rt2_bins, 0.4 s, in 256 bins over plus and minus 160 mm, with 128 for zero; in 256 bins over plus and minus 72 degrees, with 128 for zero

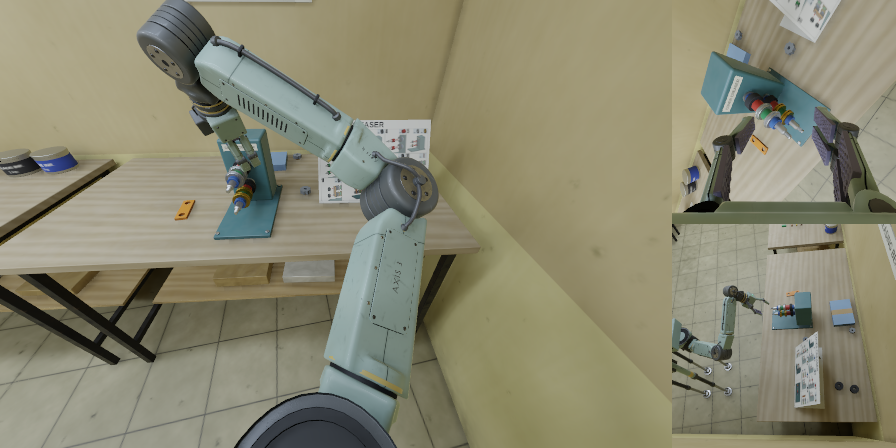R 792 98 297, 59 -3 -80, -75 -39 -54, 74. Base. Head -12 40. Camera 239 -17 504, 75 -15 -64, -20 -98 0

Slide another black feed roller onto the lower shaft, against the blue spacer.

0 134 117 154 147 139 119 99 128 128 128 128 128
